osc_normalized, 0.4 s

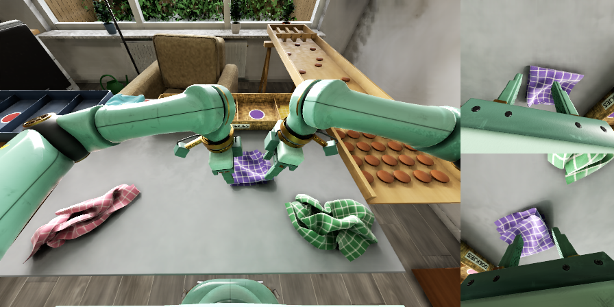R 457 -109 846, 3 22 -98, -100 9 -1, 56. L 448 1 842, 4 -17 -98, 100 1 4, 57. Base. Head 0 52. Camera 216 0 1207, 62 0 -78, 0 -100 0

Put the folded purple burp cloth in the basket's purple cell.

[-0.014, 0.035, -0.057, -0.046, -0.042, 0.118, -0.03, -0.008, -0.090, -0.042, -0.009, -0.011, 0.000, -0.03, 0.000, 0.000, 0.000, 0.000, 0.000]
